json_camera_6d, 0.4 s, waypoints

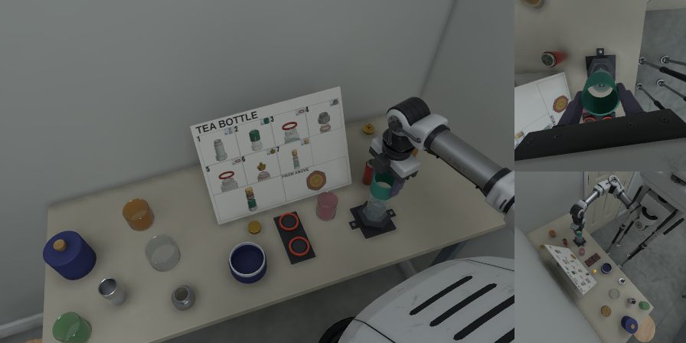R 316 26 933, 6 61 79, 46 69 -56, 58. Base. Camera 951, -6 -61 -79
{"arm": {"position": [0.316, 0.026, 0.933], "rotation": [0.884, -0.402, 0.237, 0.463, 0.686, -0.561], "gripper": 0.058}, "base": [0.000, 0.000, 0.000]}

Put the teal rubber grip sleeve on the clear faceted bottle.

{"arm": {"position": [0.318, 0.050, 0.959], "rotation": [0.884, -0.403, 0.237, 0.463, 0.686, -0.561], "gripper": 0.052}, "base": [0.000, 0.000, 0.000]}
